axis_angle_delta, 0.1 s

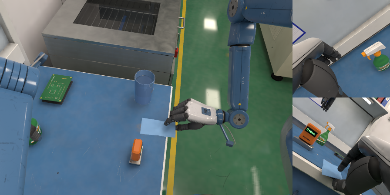R 373 -351 820, 71 3 -71, 71 3 71, 11, tips 21 42 177, 22 89 179, 9 61 105, -14 57 94, -30 56 85. L 845 -62 1107, 0 0 -100, -100 0 0, 136, tips 21 15 175, 30 -148 177, 6 -149 178, -18 -150 173, -40 -147 146. Camera 464 193 1664, 4 -62 -78, -99 -15 7

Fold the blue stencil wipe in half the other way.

right position: -0.3 0.0 0.2; gripper: 0.5; thumb: 0.0 0.5 0.0; index: 0.0 -0.7 0.0; middle: 0.0 0.0 0.0; ring: 0.0 0.0 0.0; little: 0.0 0.0 0.0
left position: 0.0 0.0 -0.1
